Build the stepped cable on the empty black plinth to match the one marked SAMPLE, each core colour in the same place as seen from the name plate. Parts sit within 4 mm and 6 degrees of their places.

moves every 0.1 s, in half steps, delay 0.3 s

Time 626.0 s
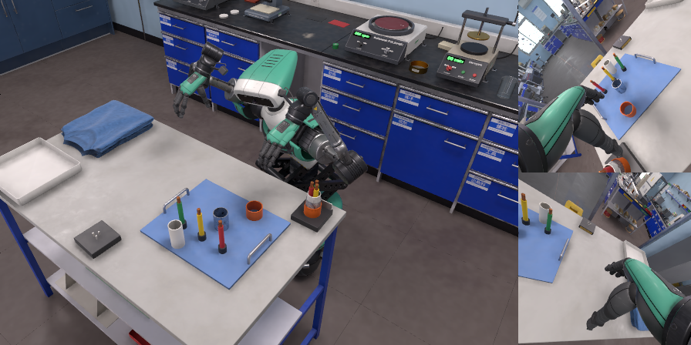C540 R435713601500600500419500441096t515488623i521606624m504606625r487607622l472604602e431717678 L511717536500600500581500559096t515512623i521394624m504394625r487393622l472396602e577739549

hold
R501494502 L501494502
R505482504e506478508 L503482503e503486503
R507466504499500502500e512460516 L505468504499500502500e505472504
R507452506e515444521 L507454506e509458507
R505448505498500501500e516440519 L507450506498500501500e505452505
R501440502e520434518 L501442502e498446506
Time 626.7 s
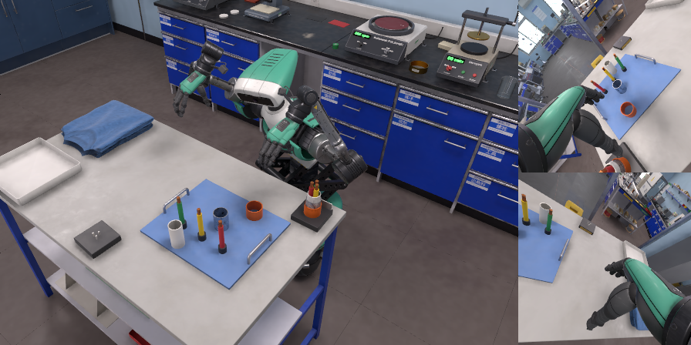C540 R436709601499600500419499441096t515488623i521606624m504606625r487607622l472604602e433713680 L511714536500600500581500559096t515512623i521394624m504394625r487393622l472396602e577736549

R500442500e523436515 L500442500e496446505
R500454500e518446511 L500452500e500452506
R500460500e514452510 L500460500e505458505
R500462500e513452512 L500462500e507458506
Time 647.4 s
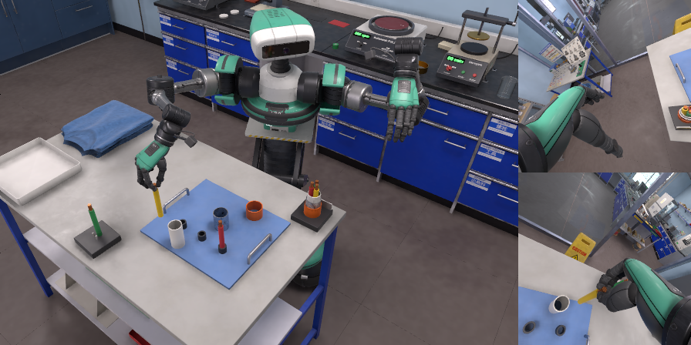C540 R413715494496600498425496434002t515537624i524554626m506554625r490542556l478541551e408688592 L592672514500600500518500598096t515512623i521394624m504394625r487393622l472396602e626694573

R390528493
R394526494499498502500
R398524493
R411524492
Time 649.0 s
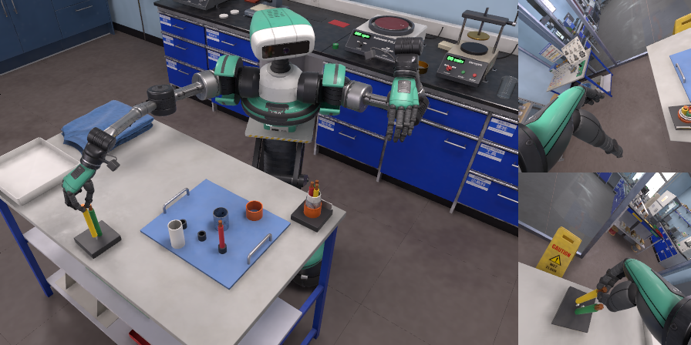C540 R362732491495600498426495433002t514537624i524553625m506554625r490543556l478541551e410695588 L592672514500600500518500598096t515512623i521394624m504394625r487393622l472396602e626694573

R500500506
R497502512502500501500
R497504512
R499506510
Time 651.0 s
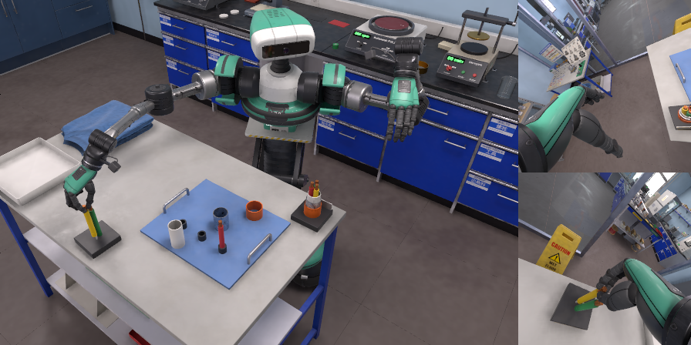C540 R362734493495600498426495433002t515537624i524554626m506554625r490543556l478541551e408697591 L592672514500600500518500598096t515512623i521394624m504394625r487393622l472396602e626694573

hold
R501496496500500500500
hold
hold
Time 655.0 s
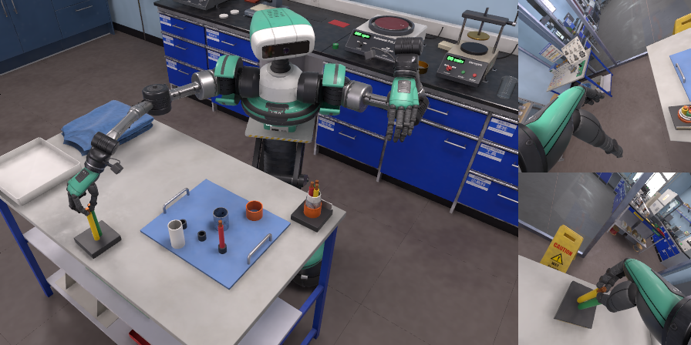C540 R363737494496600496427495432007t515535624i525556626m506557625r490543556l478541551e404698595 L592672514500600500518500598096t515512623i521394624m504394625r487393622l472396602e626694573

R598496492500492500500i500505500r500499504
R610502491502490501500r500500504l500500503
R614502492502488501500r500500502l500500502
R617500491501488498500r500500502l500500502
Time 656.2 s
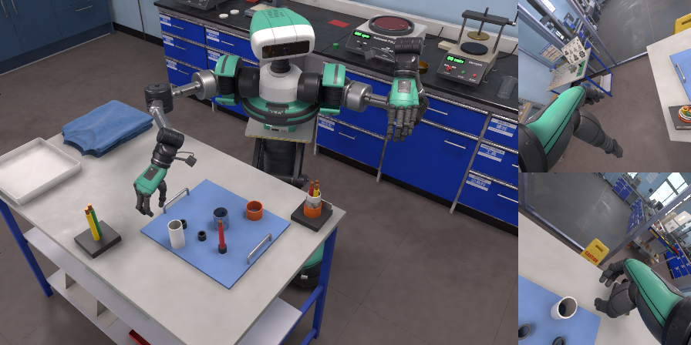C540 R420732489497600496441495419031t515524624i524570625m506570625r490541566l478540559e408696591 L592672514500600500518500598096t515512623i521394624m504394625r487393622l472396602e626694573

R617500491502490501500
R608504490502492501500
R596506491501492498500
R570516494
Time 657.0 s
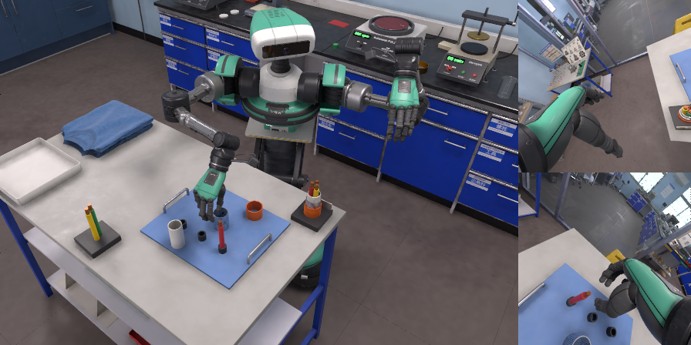C540 R465734485498600497453496412031t515524624i524570625m507569625r490541566l478540559e427695576 L592672514500600500518500598096t515512623i521394624m504394625r487393622l472396602e626694573

hold
hold
R500512500t500504500i500496500m500495500
R501524502
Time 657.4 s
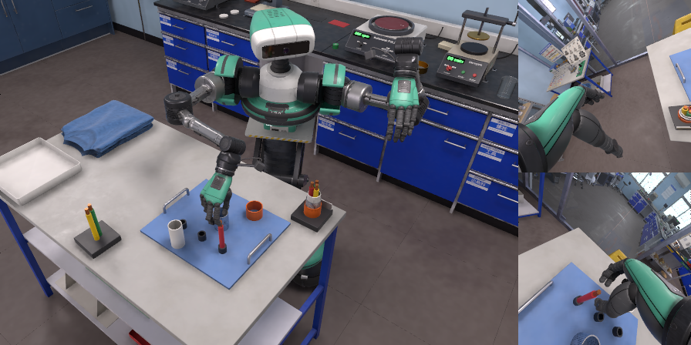C540 R467736484498600496454496411031t515524624i524570625m507569625r490541566l478540559e427696576 L592672514500600500518500598096t515512623i521394624m504394625r487393622l472396602e626694573

R501526502t500504500i500496500m500495500
R500518500t500503500i500496500m500495500
R500512500t500503500m500495500
Rt500503500i500496500m500495500
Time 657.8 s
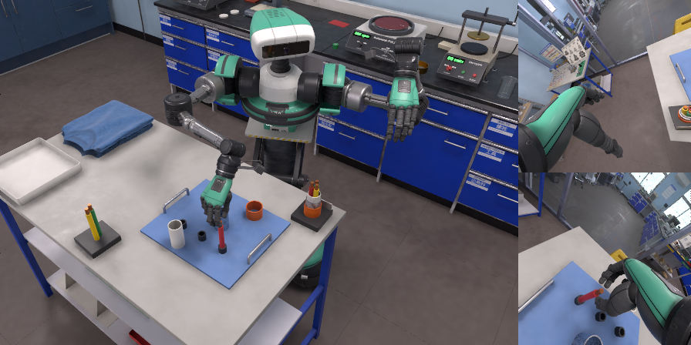C540 R468740485498600496454496411023t515527624i524566625m507565625r490541566l478540559e427698576 L592672514500600500518500598096t515512623i521394624m504394625r487393622l472396602e626694573

R502504501t500504500i500496500m500495500
Ri500496500m500495500
Rt500504500i500496500m500495500
Rt500504500i500496500m500495500
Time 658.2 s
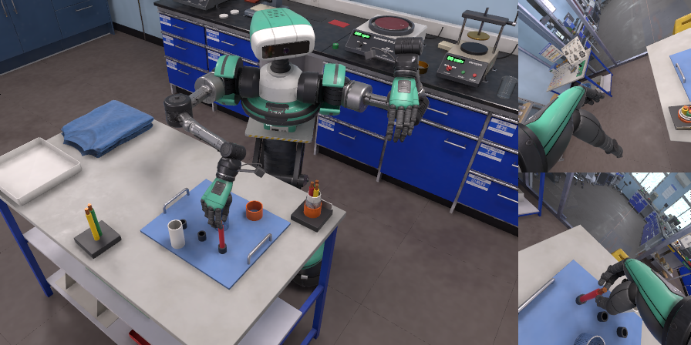C540 R468742485498600496454496411014t515531624i524561625m507558625r490541566l478540559e427698576 L592672514500600500518500598096t515512623i521394624m504394625r487393622l472396602e626694573

Rt500499500i500496500m500499500
Ri500496500
Ri500496500
Ri500495500
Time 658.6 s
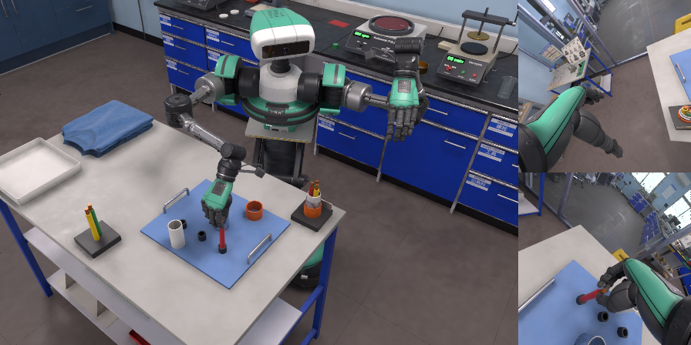C540 R468742484498600496454496411008t515533625i524557625m507555626r490541566l478540559e427699576 L592672514500600500518500598096t515512623i521394624m504394625r487393622l472396602e626694573

R499496502t500503500i499500500m499497499
R498484501t500508498i499499499m499496498r500500498l500500499
R498466501t501510498i499498499m499495498r500500497l501500497
R495448505i499497498m500496498r500500497
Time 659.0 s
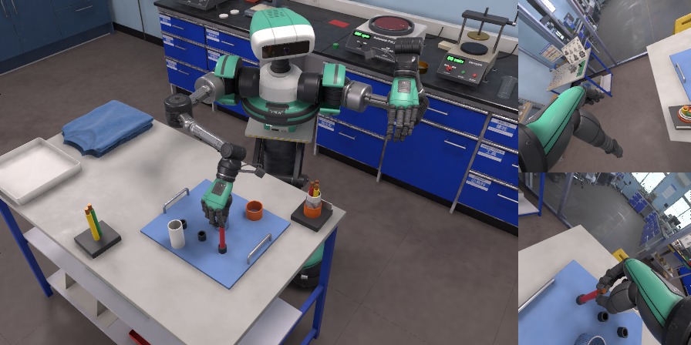C540 R468742485498600496454496411007t515532624i524553626m507554626r490541566l478540559e427699576 L592672514500600500518500598096t515512623i521394624m504394625r487393622l472396602e626694573

R493440511t500508498i499495498m500495498r500500497l501501498
R479444523498502499500t499509497m500494497r500500497l500500498
R465456538t499510497i499495498r500500497l500500498
R445474557501502498500t500511496i499495498m499493497r500500497l500500498
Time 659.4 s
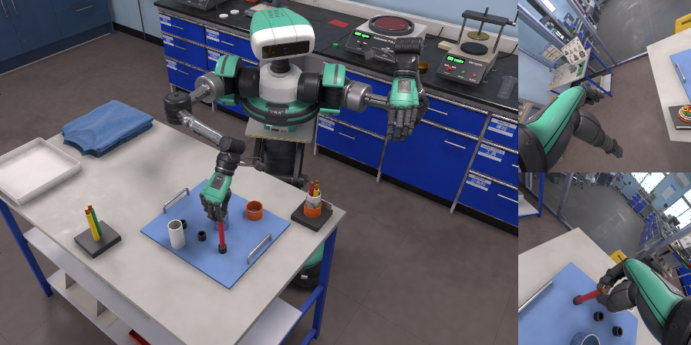C540 R467735485498600496454496411004t516535624i523553625m506554625r490541563l479540556e427696576 L592672514500600500518500598096t515512623i521394624m504394625r487393622l472396602e626694573

R431488570r500501497l500501498
R416496570501502498500l500501498
R406500563
R397502550501502498500t499510497r500501498l500501498
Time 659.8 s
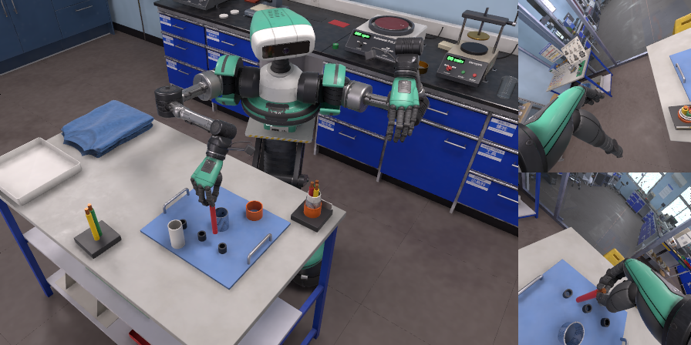C540 R459727494499600495452495412003t516535624i523553625m506553625r490541560l479540554e418693582 L592672514500600500518500598096t515512623i521394624m504394625r487393622l472396602e626694573

R390502538
R385500526500502500500
R383498520500504500500e464502565
R385498512
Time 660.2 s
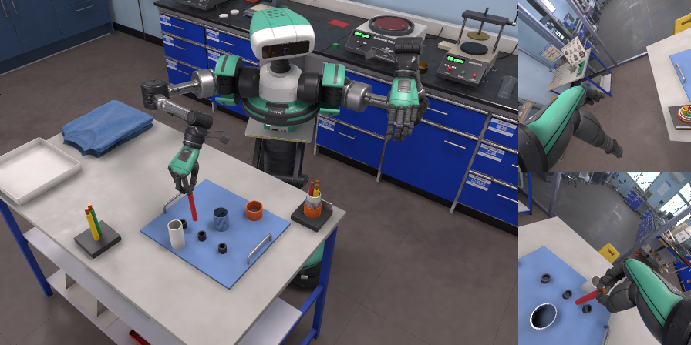C540 R439727506500600495451495413003t515535624i523553625m505553625r490542557l478542551e403695597 L592672514500600500518500598096t515512623i521394624m504394625r487393622l472396602e626694573

R386500506501502498500
R387502502499502498500
R385502504498504499500
R383500503
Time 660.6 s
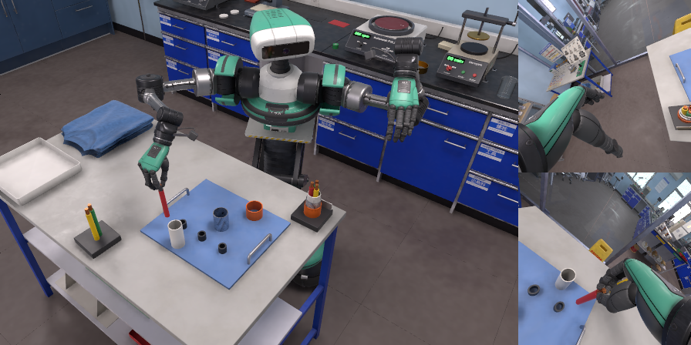C540 R412728510500600495450496414003t515535624i523552625m505553625r490542556l478542551e394697613 L592672514500600500518500598096t515512623i521394624m504394625r487393622l472396602e626694573

R382498501498502499500
R384498501498502499500
R385498502
R391500497500502500500
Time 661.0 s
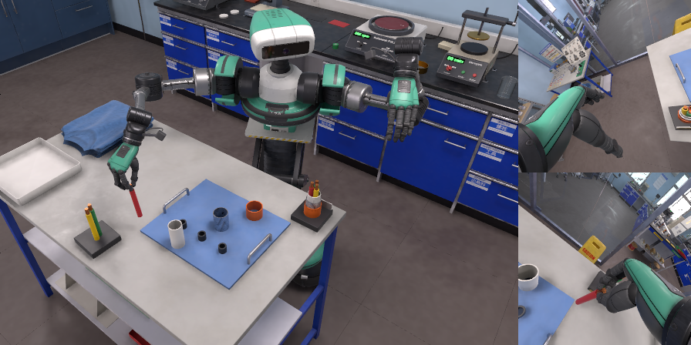C540 R391728510501600494448496415003t515535624i523552625m505553625r490542556l478542551e392698617 L592672514500600500518500598096t515512623i521394624m504394625r487393622l472396602e626694573

R401502491498502499500
R421508478e514492464
R443512468499502502500
R466510464499502502500
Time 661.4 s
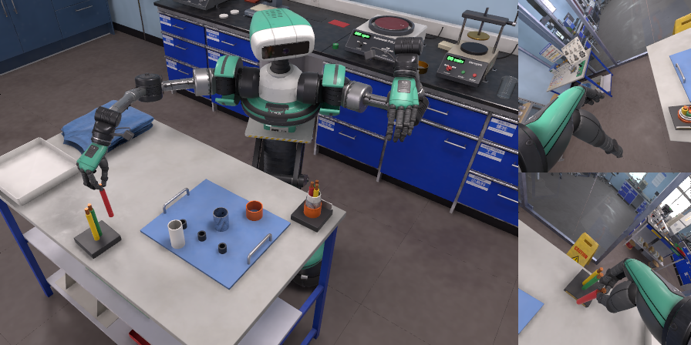C540 R365728510502600494447496415002t515535624i523552625m505553625r490542556l478542551e393699615 L592672514500600500518500598096t515512623i521394624m504394625r487393622l472396602e626694573

R484510469
R494506478t498510497r499501499
R498502485
hold
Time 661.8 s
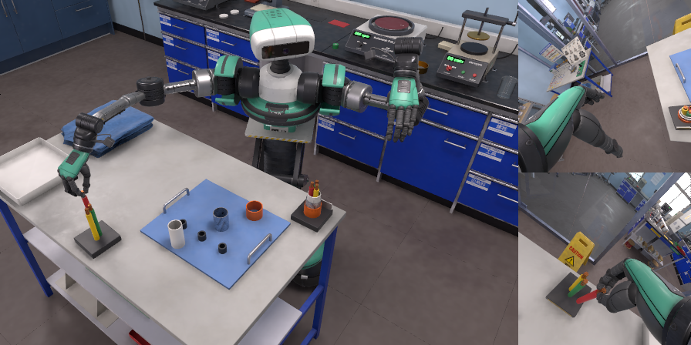C540 R356731504502600494446496416002t515535624i523552625m505553625r490542556l478542551e397698606 L592672514500600500518500598096t515512623i521394624m504394625r487393622l472396602e626694573

hold
R500498500t502511497
hold
hold
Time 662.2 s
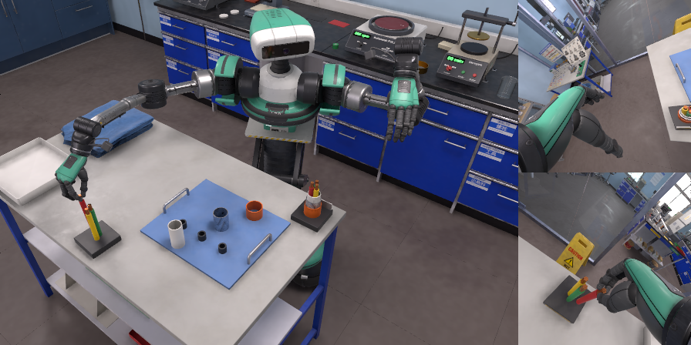C540 R356732502502600494446495416002t514535624i523552624m505553625r489543556l478542551e399698603 L592672514500600500518500598096t515512623i521394624m504394625r487393622l472396602e626694573

hold
hold
R503500497
R504500493
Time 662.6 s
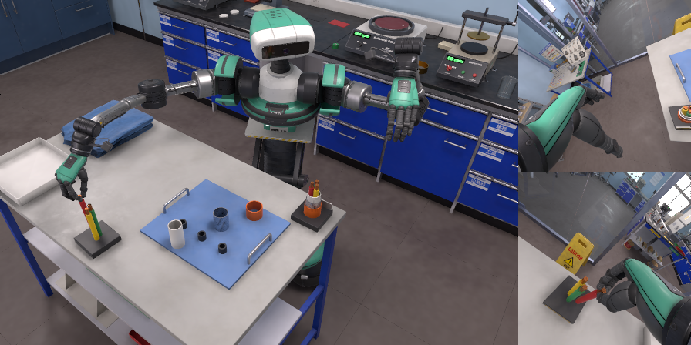C540 R355732502502600493446495416002t515535624i523552625m505553625r489543556l478542551e399698603 L592672514500600500518500598096t515512623i521394624m504394625r487393622l472396602e626694573

R505502491
R505500491
R505500491
R505500491
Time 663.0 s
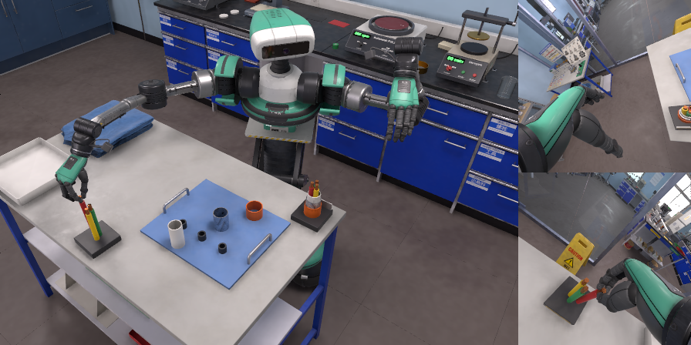C540 R356732501502600493446495416002t515535624i523552625m505553625r489543556l478542551e399698602 L592672514500600500518500598096t515512623i521394624m504394625r487393622l472396602e626694573

R503500490499500502500
R505500489
R505502489
R503502490t500511496
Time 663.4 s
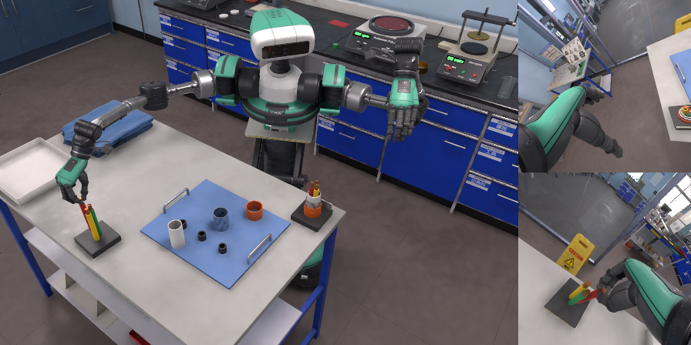C540 R357732498501600493446495416002t515535624i523552625m505553625r489543556l478542551e401698600 L592672514500600500518500598096t515512623i521394624m504394625r487393622l472396602e626694573

R502504494
R501508498
R498512501
R499510502
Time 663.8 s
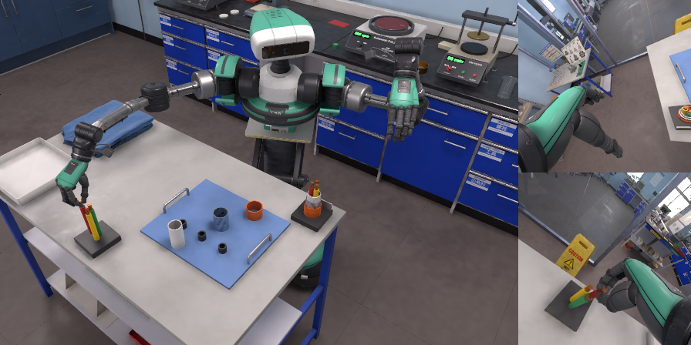C540 R357733496501600493446495416002t515536624i523552625m505553625r489543556l478542551e402698598 L592672514500600500518500598096t515512623i521394624m504394625r487393622l472396602e626694573

R502510501499500502500
R504510499501500504500
R504508499
R504508501501500504500
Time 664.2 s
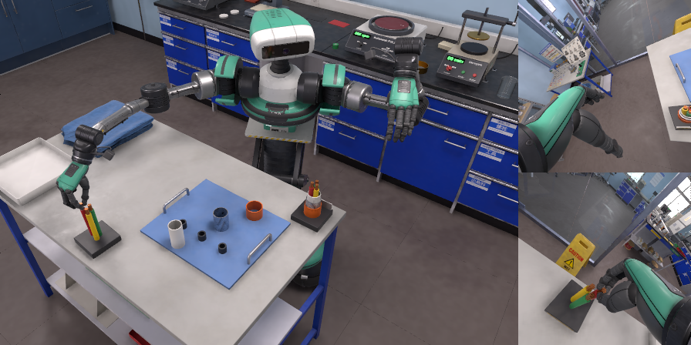C540 R357736496501600493446495416002t515536624i523552625m505553625r489543556l478542551e402698598 L592672514500600500518500598096t515512623i521394624m504394625r487393622l472396602e626694573

R506508502501500504500t499510497
R506508500501500504500
hold
hold
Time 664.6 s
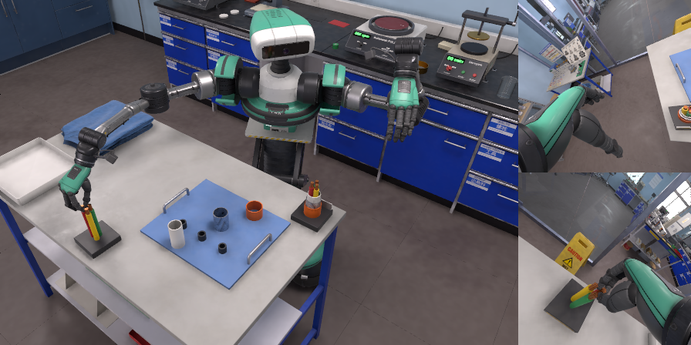C540 R358738496498600494447494416002t515536624i523552625m505553625r489543556l478542551e402699599 L592672514500600500518500598096t515512623i521394624m504394625r487393622l472396602e626694573

hold
R500506500t500508498i499497499m500496498
R499506502t500503499i500499499m500499499
R499504502t500499500i500501500m500501500
R499500502i500501500m500501500
R500480500t500498500i500502500m500502500
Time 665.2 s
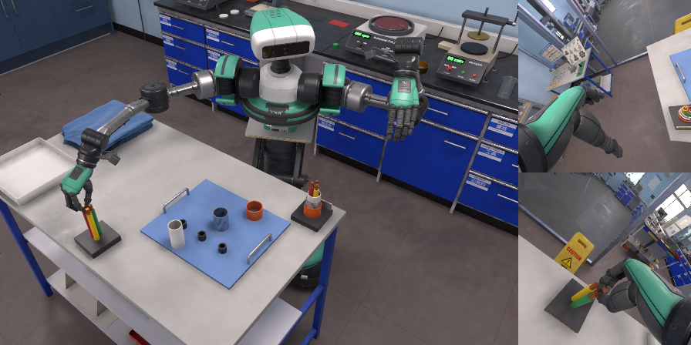C540 R359738496496600494447493416002t514535624i523552625m505553625r489543556l478542551e401700599 L592672514500600500518500598096t515512623i521394624m504394625r487393622l472396602e626694573

R502460501t500498500i500503500m500502500
R513448499499502498500t500494500i500508500m500507500r500499501l500499501
R527454499499506498500t500489500i500513501m500514500r500499502
R553476496497510495500t501485500i500517501m500518500r500498506l501498505
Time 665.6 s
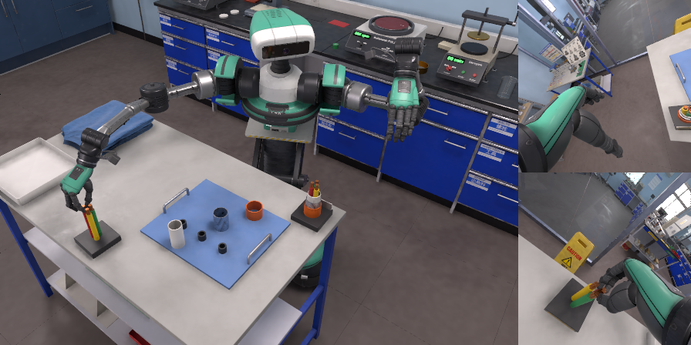C540 R358737496496600495447493416006t514533624i524554625m505555625r489543556l478542551e401699599 L592672514500600500518500598096t515512623i521394624m504394625r487393622l472396602e626694573

R576500494495514495500t501483500i500518500m501518500r500499504l501499503
R595518495494518492500t500482500i500518500m501517500l501499506
R603524495494522490500t500487500i500514500m501513500r501499503
R608524499493524488500t500494500l500499504
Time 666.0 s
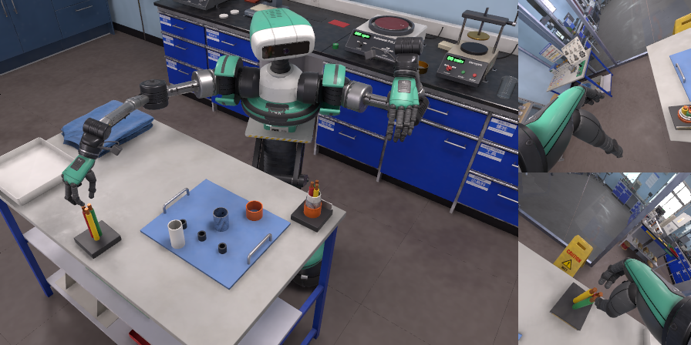C540 R364728496498600493443493418031t514523624i524568625m505569625r490541559l478540553e401696600 L592672514500600500518500598096t515512623i521394624m504394625r487393622l472396602e626694573

R608524499494526486500r500499503
R608524499494526486500l500500501
R609524495493526488500r500500502
R611522497493526488500
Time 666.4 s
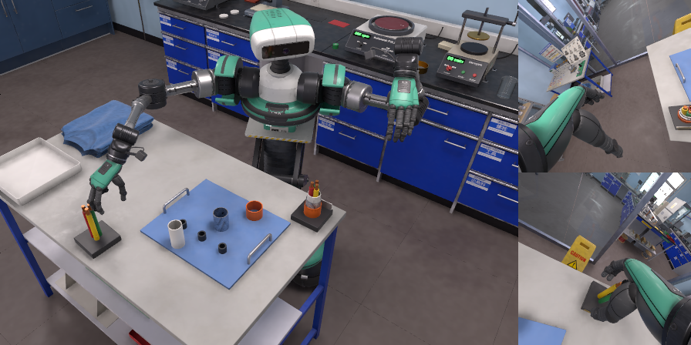C540 R385733494502599488431493428066t515505624i524587625m506587625r490540563l479539559e399698603 L592672514500600500518500598096t515512623i521394624m504394625r487393622l472396602e626694573

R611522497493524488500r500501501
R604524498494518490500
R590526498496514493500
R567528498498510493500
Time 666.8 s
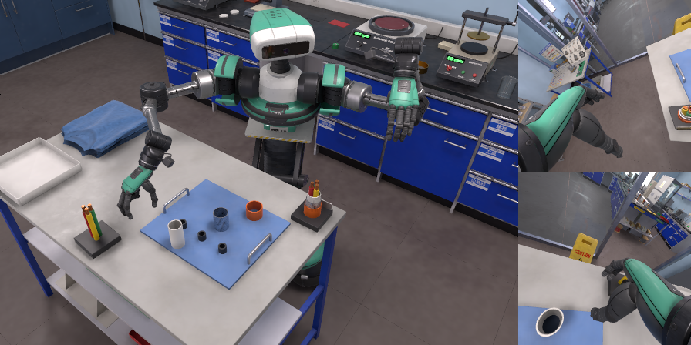C540 R411738493509598481417497444067t515505624i524588625m507587625r490540566l479539560e402700598 L592672514500600500518500598096t515512623i521394624m504394625r487393622l472396602e626694573

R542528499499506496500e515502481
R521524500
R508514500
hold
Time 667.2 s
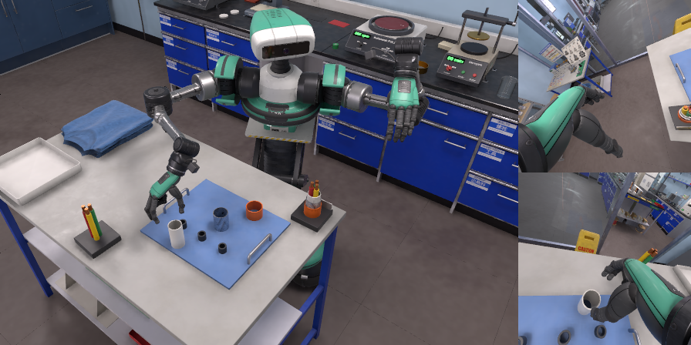C540 R427743493512597477412499452067t515505624i524588625m507587625r490540566l479539560e406701593 L592672514500600500518500598096t515512623i521394624m504394625r487393622l472396602e626694573

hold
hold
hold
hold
